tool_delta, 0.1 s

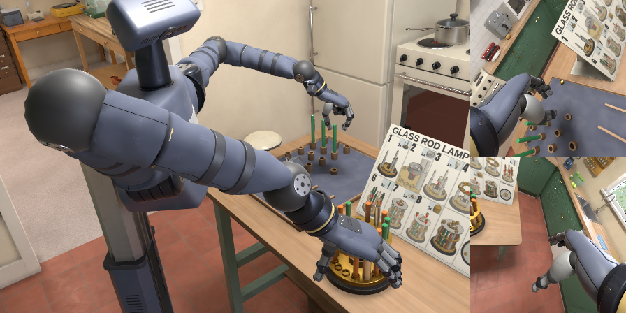R 142 552 541, 0 100 0, 100 0 -3, 96, tips 15 -12 123, 21 106 124, 4 106 125, -13 107 122, -28 104 102. L 274 672 1330, 1 100 0, -100 1 8, 31, tips 15 -24 124, 24 -70 126, 6 -70 126, -10 -40 66, -22 -39 59. Base. Camera 892, -5 49 87, 99 11 0

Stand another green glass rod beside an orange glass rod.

L452497503500500489500t500500500i500500500m500500500r500500500l500500500 B500500500
